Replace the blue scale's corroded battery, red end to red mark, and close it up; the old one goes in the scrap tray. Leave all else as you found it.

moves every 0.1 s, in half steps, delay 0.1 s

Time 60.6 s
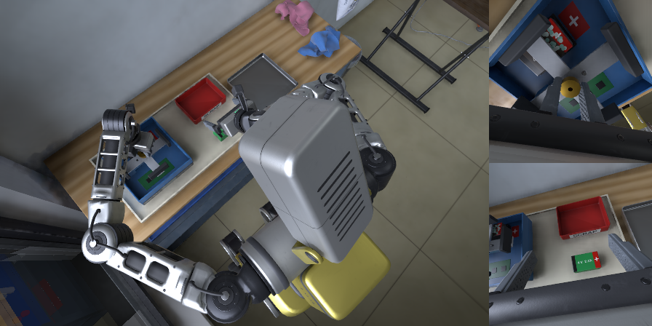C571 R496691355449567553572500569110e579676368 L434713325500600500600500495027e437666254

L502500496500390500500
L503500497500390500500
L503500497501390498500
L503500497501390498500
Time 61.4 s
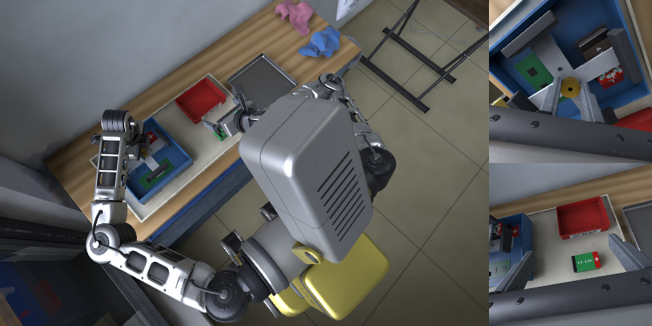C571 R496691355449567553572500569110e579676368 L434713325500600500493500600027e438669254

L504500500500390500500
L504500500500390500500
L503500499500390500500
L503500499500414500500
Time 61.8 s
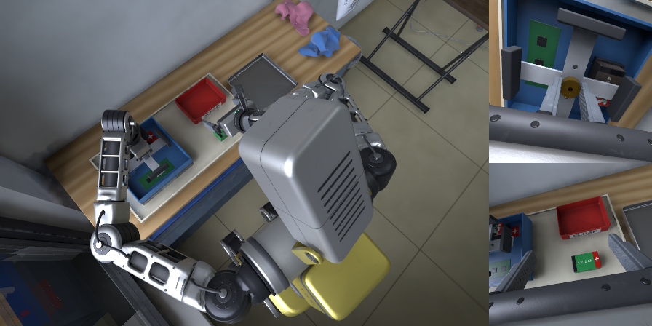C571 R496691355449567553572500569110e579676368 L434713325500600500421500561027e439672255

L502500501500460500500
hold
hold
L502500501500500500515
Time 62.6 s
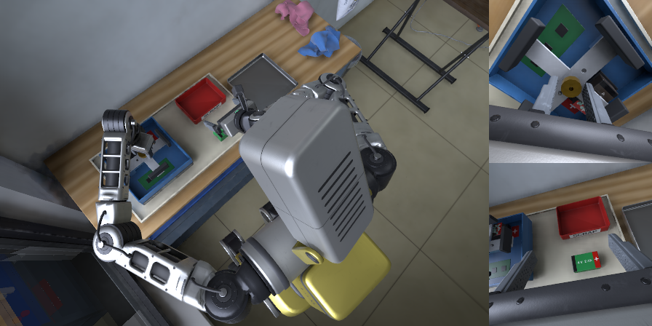C571 R496691355449567554572500569110e579676368 L434712325500600500403500526039e439673255

L500500500500548500500
L500498500500590500500
L500498500500608500500
L500500500500612500500
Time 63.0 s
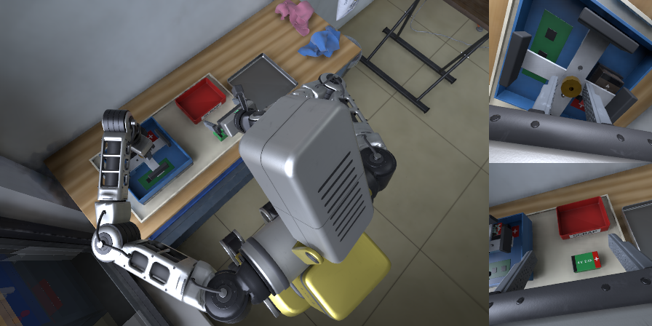C571 R496691355449567554572500569110e579676368 L434712325500600499419500558039e439672255

L500500500501612498500
L500500500501612498500
L498500499502612501500
L500500500502610501500
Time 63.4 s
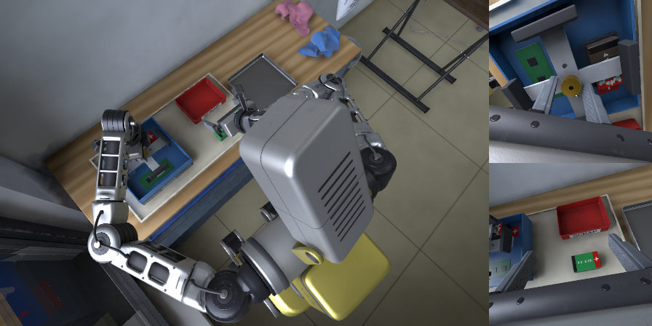C571 R496691355449567554572500569110e579676368 L434712325500600500491500600039e438670254

L500500500500610500500
L500502500500612500500
L500500500500612500500
L500500500500612500500
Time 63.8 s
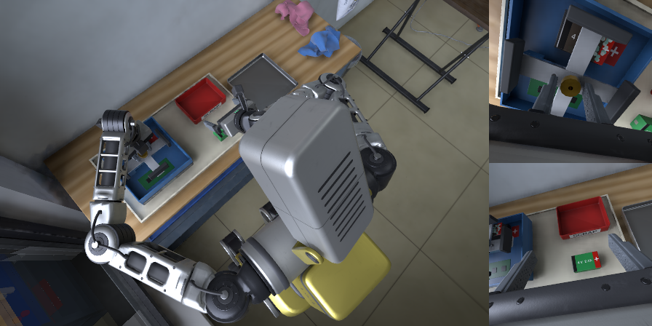C571 R496691355449567553572500569110e579676368 L434713325500600500569500572039e437668254

L500500500500612500500
L500500500500612500500
L500500500500612500500
L500500500500612500500
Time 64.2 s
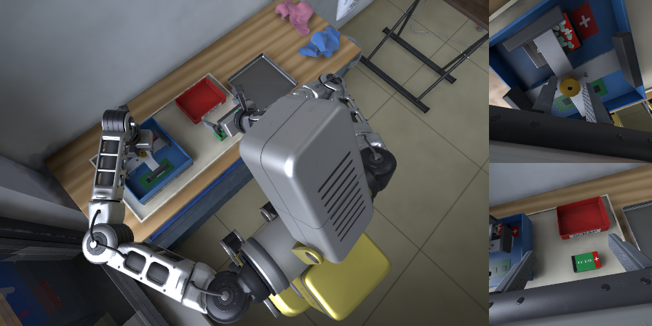C571 R496691355449567554572500569110e579676368 L434713325500600500600500495039e437666254

L500500500500612500500
L500500500500612500500
L500500500500612500500
L500500500500612500500
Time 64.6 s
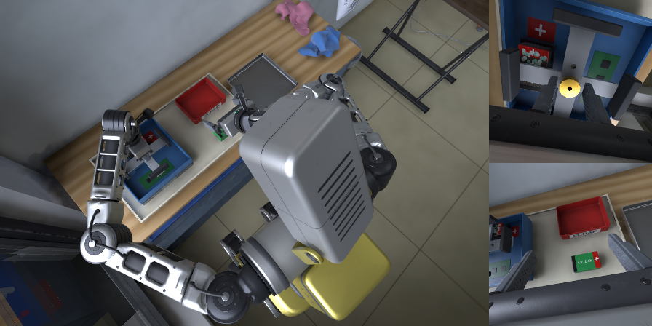C571 R496691355449567553572500569110e579676368 L434713325500600500561500421039e437664253

L500500500500612500500
L500500500500604500500
L500500500500564500500
L500500500500522500461
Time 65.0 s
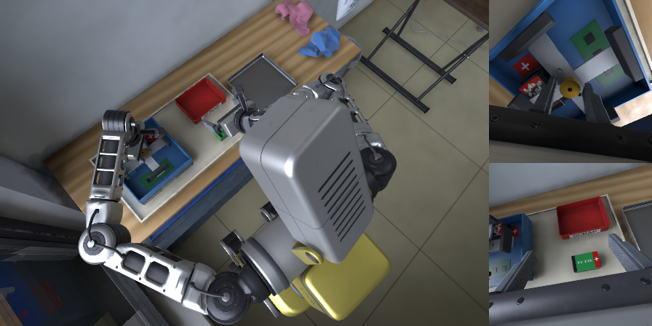C571 R496691355449567553572500569110e579676368 L434713325500600500483500402039e437663253

hold
hold
hold
L500500500500490500500
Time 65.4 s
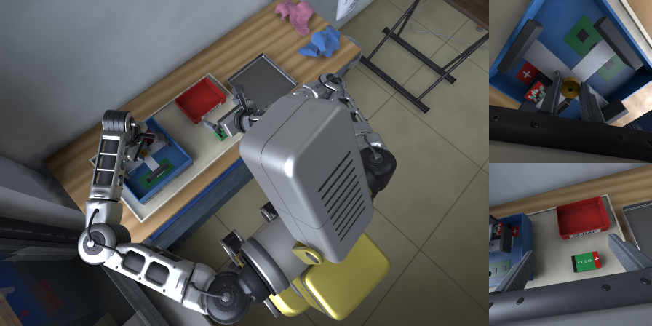C571 R496691355449567553572500569110e579676368 L434713325500600500473500404027e437663253

L500500500500452500500
L500500500501410498500
L500500500501392498500
L500500500500388500500
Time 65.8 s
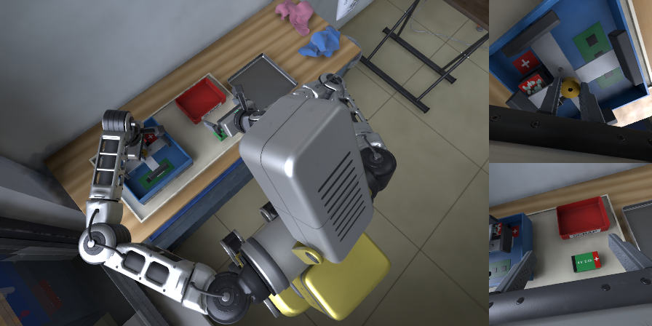C571 R496691355449567553572500569110e579676368 L434713325500600500509500400027e437663253

L499500497500388500500
L499500497500388500500
L501500498500388500500
L501500498500388500500
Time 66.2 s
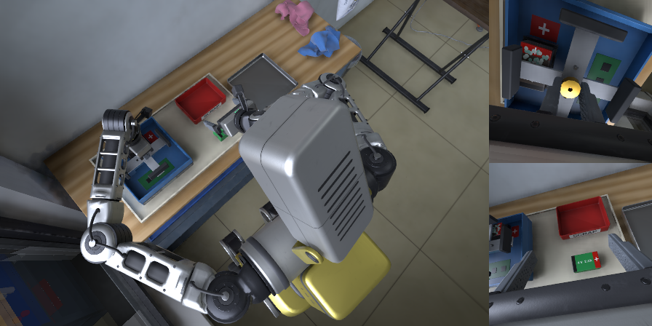C571 R496691355449567553572500569110e579676368 L434713325500600500581500441027e437665254

L501500498500388500500
L502500496500388500500
L502500496500388500500
L502500496500388500500
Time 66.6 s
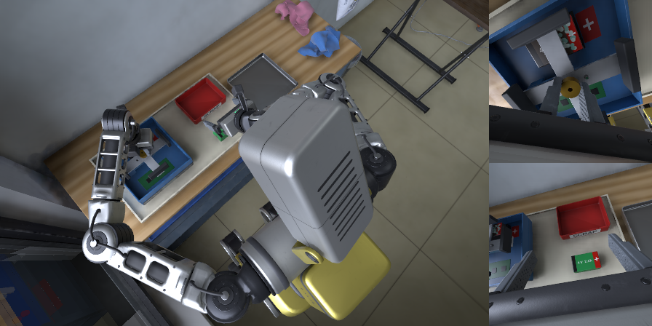C571 R496691355449567553572500569110e579676368 L434713325500600500597500523027e437666254

L503500497500388500500
L503500497500388500500
L503500497500388500500
L503500497500390500500
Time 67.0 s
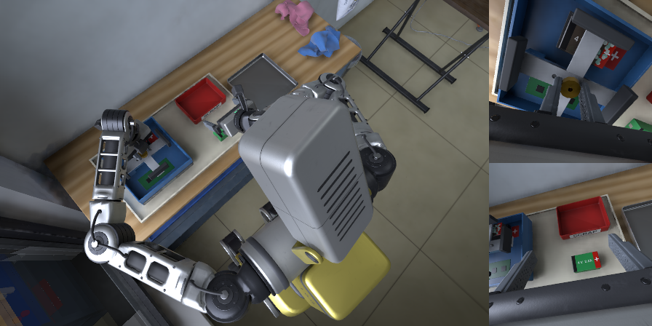C571 R496691355449567553572500569110e579676368 L434713325500600500546500589027e438668254

L503500497500390500500e504516502
L504500500500388500500
L504500500500388500500
L504500500500388500500
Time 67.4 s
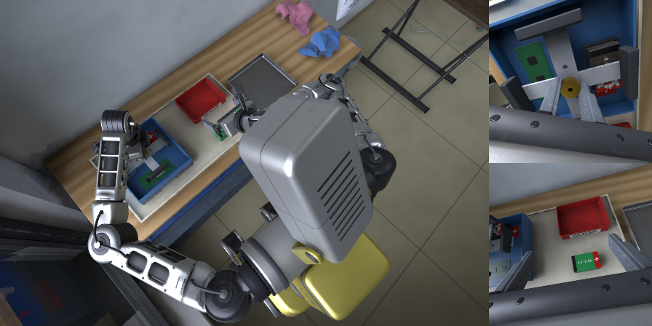C571 R496691355449567553572500569110e579676368 L434712325500600500463500593027e438670254

L504500500500388500500
L503500499500398500500
L502500501500436500500
hold
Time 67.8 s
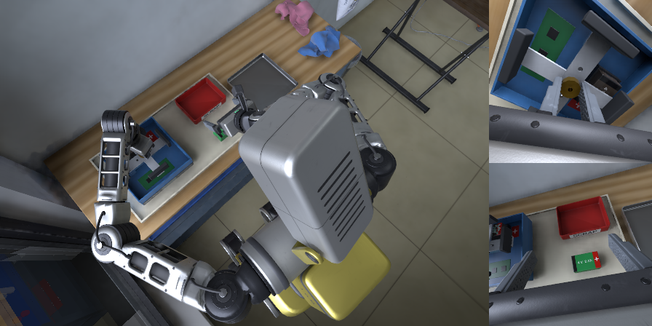C571 R496691355449567553572500569110e579676368 L434712325500600500407500536027e439673255

L502500501
hold
L502500501500500500515
L502500501500500500512
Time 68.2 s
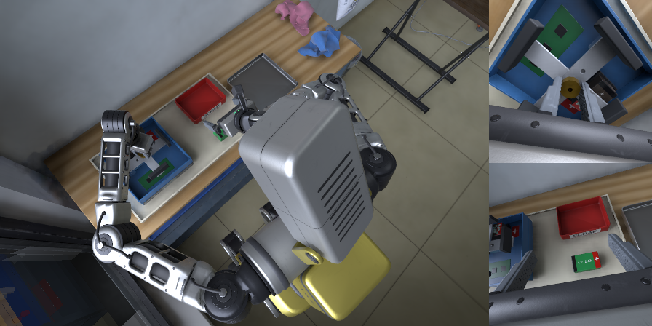C571 R496691355449567554572500569110e579676368 L434712325500600500404500526027e439673255

L500500500500508500500
L500500500500548500500
L500500500500590500500
L500500500500608500500
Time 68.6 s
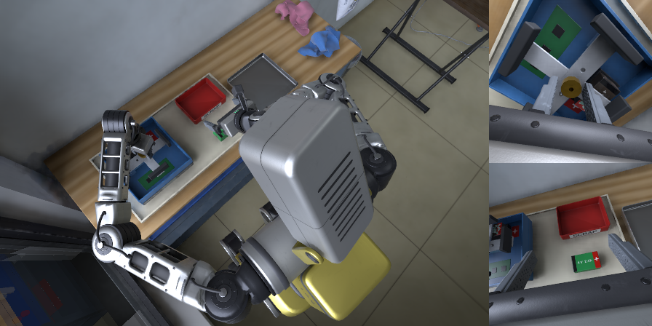C571 R496691355449567554572500569110e579676368 L434713325500600500409500541039e439672255

L500500500500612500500
L500498500500612500500
L500500500500612500500
L498500499500612500500
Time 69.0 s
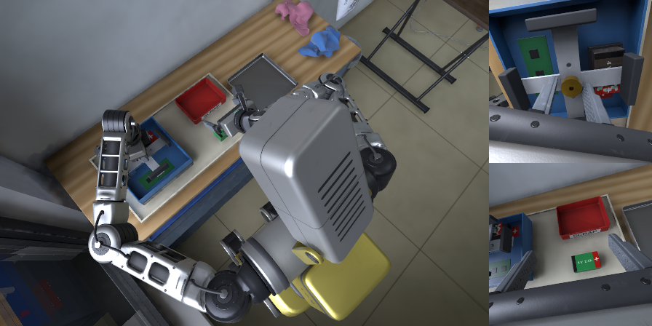C571 R496691355449567554572500569110e579676368 L434712325500600500470500595039e438670254

L498500499500612500500
L500500500500612500500
L500500500500612500500
L500500500500610500500
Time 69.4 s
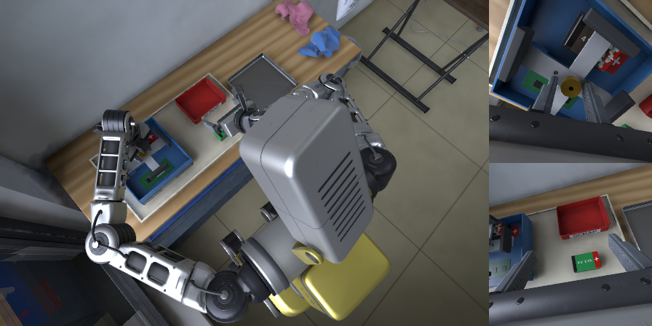C571 R496691355449567554572500569110e579676368 L434713325500600499553500585039e438668254

L500500500500610500500
L500500500500612500500
L500500500500612500500
L502500501501612498500
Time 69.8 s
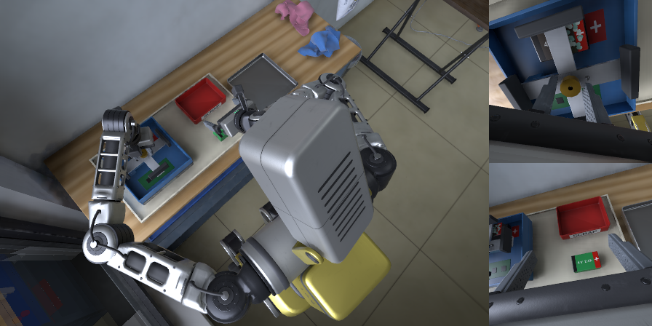C571 R496691355449567553572500569110e579676368 L434713325500600500599501516039e437666254

L500500500501612498500
L498500499500612500500
L500500500500612500500
L502500501500612500500
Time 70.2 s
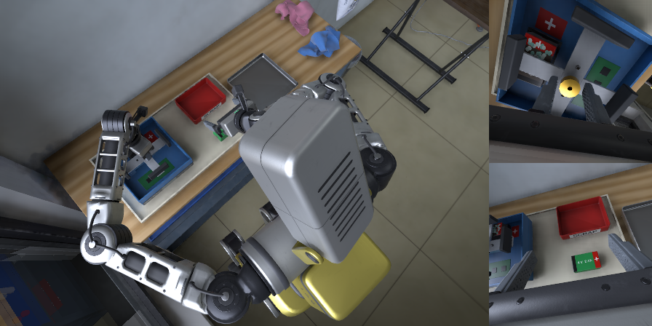C571 R496691355449567554572500569110e579676368 L434713325500600500577500436039e437665253

L500500500500612500500
L500500500500612500500
L500500500500604500500
L500500500500564500500
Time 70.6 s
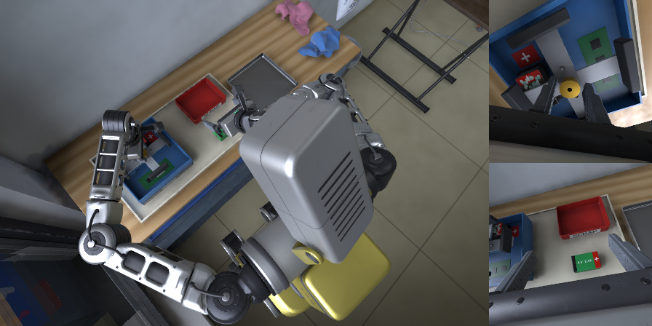C571 R496691355449567554572500569110e579676368 L434713325500600500502500400039e437663253

L500500500500522500461
hold
hold
hold
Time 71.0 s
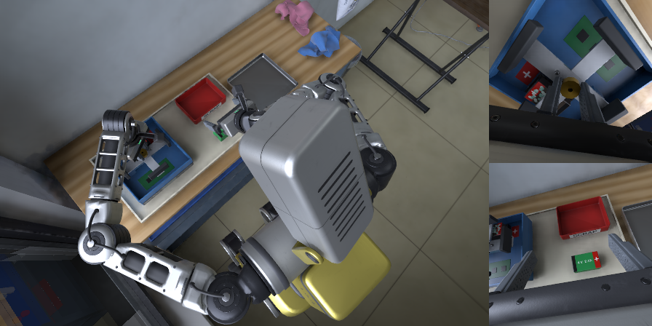C571 R496691355449567553572500569110e579676368 L434713325500600500473500404027e437663253

L500500500500492500500
L500500500500452500500
L498500499500410500500
L498500499500394500500
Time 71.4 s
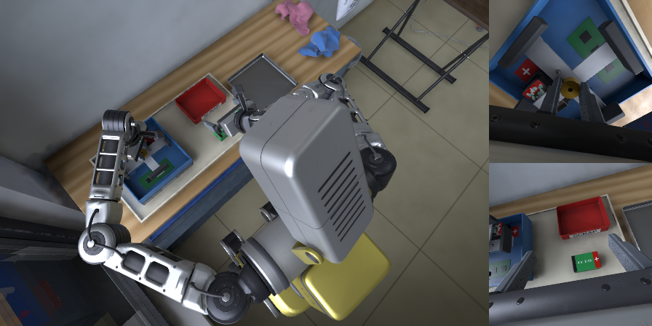C571 R496691355449567553572500569110e579676368 L434713325500600500489500401027e437663253

L498500499500390500500
L498500499500390500500
L499500497500390500500
L499500497500390500500
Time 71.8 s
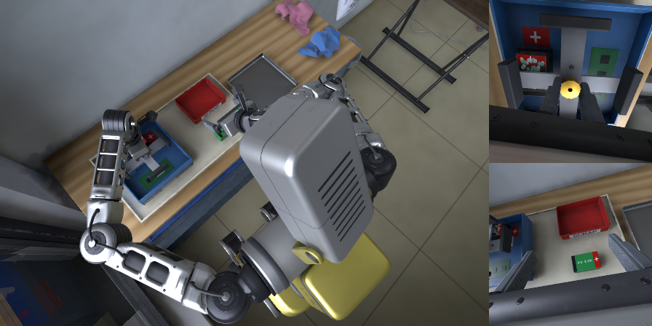C571 R496691355449567553572500569110e579676368 L434713325500600500565500424027e437664254

L499500497500390500500
L502500496500390500500
L502500496500388500500
L502500496500390500500
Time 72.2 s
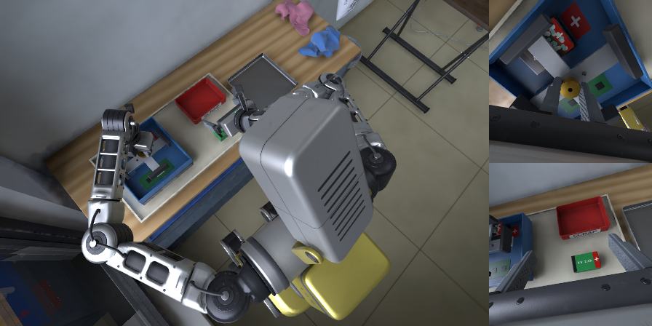C571 R496691355449567553572500569110e579676368 L434713325500600500600500498027e437666254

L502500496500390500500
L502500496500390500500
L503500497500390500500
L503500497500390500500
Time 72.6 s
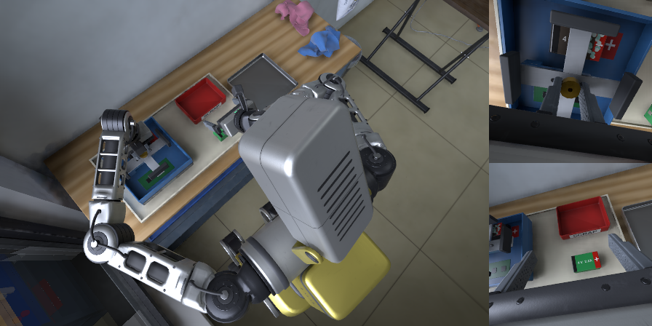C571 R496691355449567553572500569110e579676368 L434712325500600500567500574027e437667254

L503500497500390500500
L503500497500390500500
L505500498500390500500
L504500500500390500500e505518503
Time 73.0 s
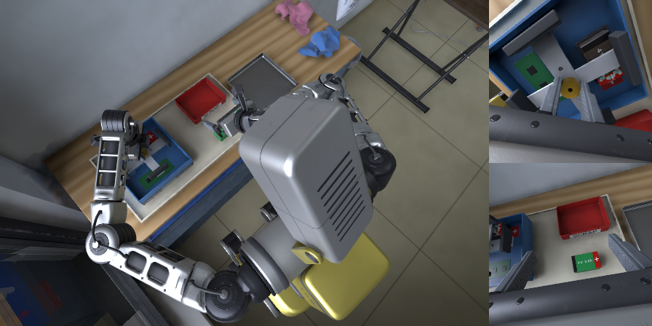C571 R496691355449567553572500569110e579676368 L434712325500600500489500599027e438669254

L504500500500398500500
L502496501500438500500
L502492501501480498500
hold
